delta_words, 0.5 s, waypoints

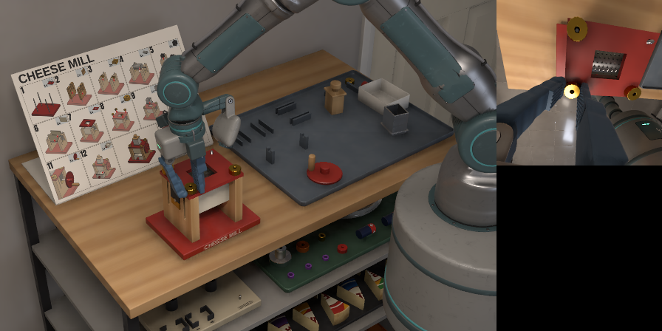R -96 1012 1316, 10 99 5, 89 -11 44, 24. Base. Camera 1165, 0 59 81, 100 -1 0

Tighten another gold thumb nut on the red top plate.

R right 1 up 1 near 7 cw 35 close 24 B500500500
